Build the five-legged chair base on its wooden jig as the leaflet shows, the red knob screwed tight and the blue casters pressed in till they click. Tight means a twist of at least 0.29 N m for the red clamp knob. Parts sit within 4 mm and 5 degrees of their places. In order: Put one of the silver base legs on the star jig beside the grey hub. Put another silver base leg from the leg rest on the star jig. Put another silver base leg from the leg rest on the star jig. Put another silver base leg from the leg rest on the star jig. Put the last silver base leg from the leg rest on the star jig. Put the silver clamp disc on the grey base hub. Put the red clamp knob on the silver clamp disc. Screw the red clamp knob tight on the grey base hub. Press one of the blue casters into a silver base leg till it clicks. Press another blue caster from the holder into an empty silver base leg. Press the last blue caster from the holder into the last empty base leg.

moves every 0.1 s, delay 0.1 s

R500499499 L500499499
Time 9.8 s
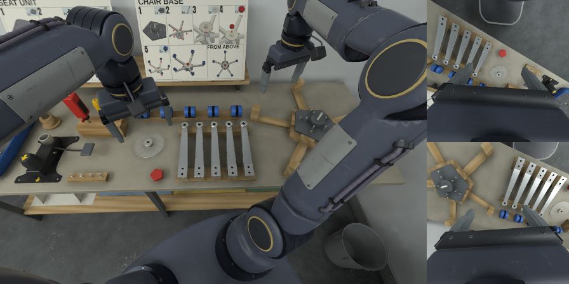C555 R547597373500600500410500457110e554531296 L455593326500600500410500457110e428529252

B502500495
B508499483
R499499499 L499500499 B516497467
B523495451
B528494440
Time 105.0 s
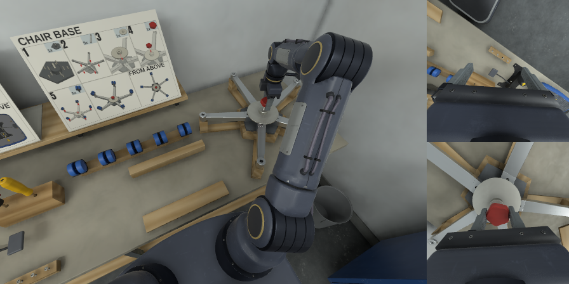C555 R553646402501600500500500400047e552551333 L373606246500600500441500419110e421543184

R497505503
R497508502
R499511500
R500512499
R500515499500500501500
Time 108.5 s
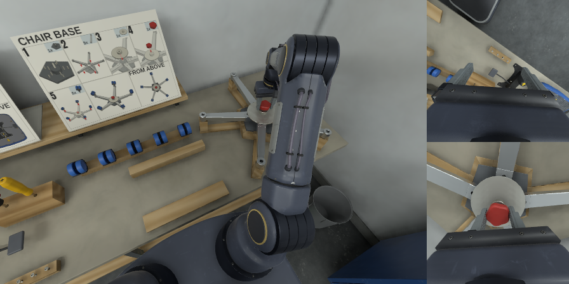C555 R552651403500600500400500502047e541553337 L373606246500600500441500419110e421543184

R500501498500556500500
R501501498500557500500e482503504
R501501498500557500500
R501501498500558500500
R501501498500556500500
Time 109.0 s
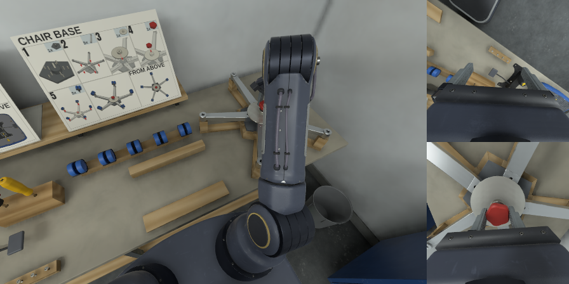C555 R552651403500600500449500586047e533554338 L373606246500600500441500419110e421543184

R501501498500556500500
R501501499500557500500
R501501499500554500500
R501501499500535500500
hold
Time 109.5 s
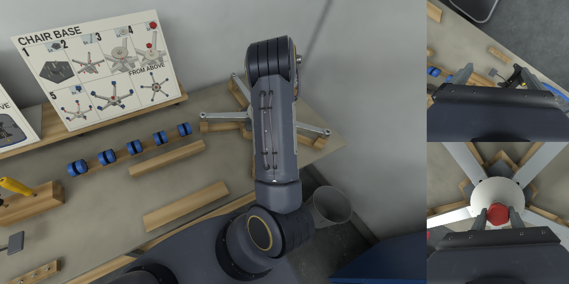C555 R552651404500600500540500592047e526556340 L373606246500600500441500419110e421543184

hold
R501501498
R501501498500501500515
hold
hold
hold
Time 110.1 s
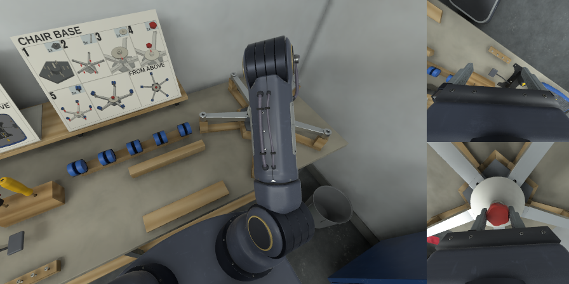C555 R552651403500600500545500589048e525556340 L373606246500600500441500419110e421543184

hold
hold
R500499500500496500500
R500499500500475500500
R500499499500453500500
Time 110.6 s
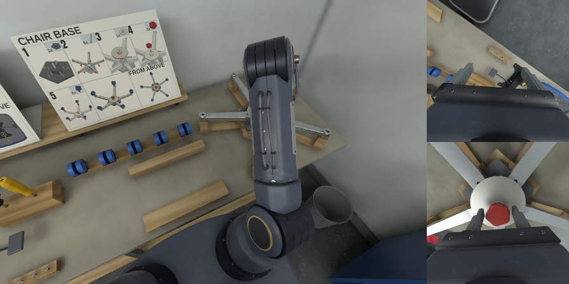C555 R552652403500600499540501592062e525556340 L373606246500600500441500419110e421543184

R501499499500441501500
R501499499500438501500e515496497
R501499500500439500500
R500500499500438500500
R500499500500440500500
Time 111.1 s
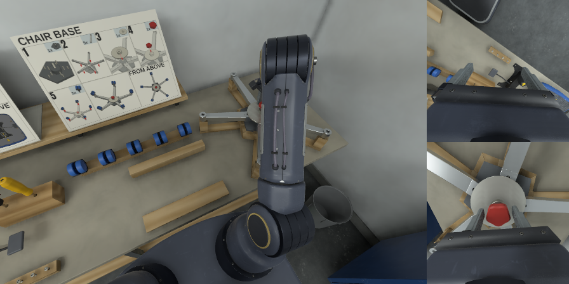C555 R552652403500600499440501580062e532554339 L373606246500600500441500419110e421543184

R501499499500440500500
R500499499500438500500
R500499499500438501500
R500499499500438501500
R501499499500439500500
